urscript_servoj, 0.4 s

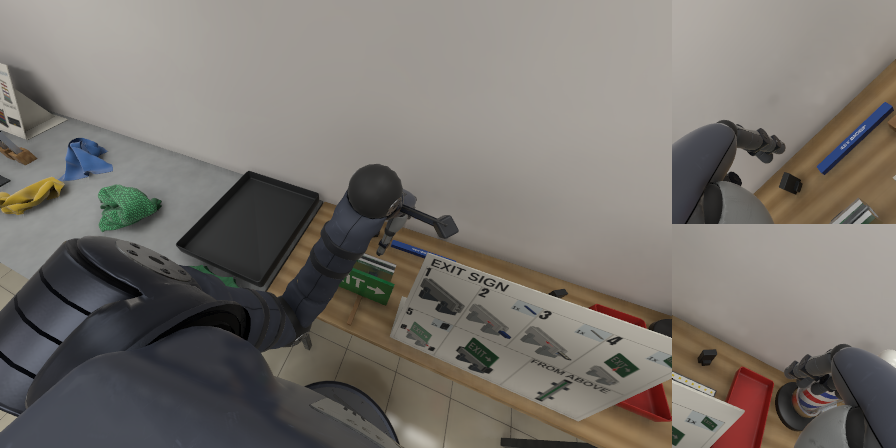R joints 2 94 8 123 77 -66 38, 460 -383 368, 0 0 -100, 100 0 0, 96, tips 15 -12 123, 21 106 124, 4 106 125, -13 107 122, -28 104 102. L joints 19 -1 -18 132 -8 -115 14, 455 124 261, 0 0 -100, -100 0 0, 96, tips 15 12 123, 23 -106 124, 6 -106 125, -11 -40 69, -22 -38 65. Torso joints 762. Base. Head 34 52. Camera 112 42 706, 51 34 -79, 56 -83 0
servoj([0.0322, 1.6406, 0.1391, 2.1533, 1.3448, -1.1451, 0.6583]) # right
rq_move(0) # right
set_thumb([0.015, -0.012, 0.123]) # right
set_index([0.021, 0.106, 0.124]) # right
set_middle([0.004, 0.106, 0.125]) # right
set_ring([-0.013, 0.107, 0.122]) # right
set_little([-0.028, 0.104, 0.102]) # right
servoj([0.3329, -0.0246, -0.3193, 2.3042, -0.1321, -2.0102, 0.2415]) # left
rq_move(0) # left
set_thumb([0.015, 0.012, 0.123]) # left
set_index([0.023, -0.106, 0.124]) # left
set_middle([0.006, -0.106, 0.125]) # left
set_ring([-0.011, -0.040, 0.069]) # left
set_little([-0.022, -0.038, 0.065]) # left
set_torso([0.762])
set_base([0.000, 0.000, 0.0000])
set_head([0.5923, 0.9069])

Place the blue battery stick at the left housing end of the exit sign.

servoj([0.0252, 1.6495, 0.1412, 2.1530, 1.3479, -1.1372, 0.6619]) # right
servoj([0.3418, 0.0150, -0.3219, 2.2752, -0.0894, -1.9759, 0.2878]) # left
set_index([0.024, -0.105, 0.124]) # left
set_middle([0.006, -0.105, 0.125]) # left
set_ring([-0.010, -0.040, 0.066]) # left
set_little([-0.021, -0.039, 0.060]) # left
set_base([0.000, 0.000, -0.0005])
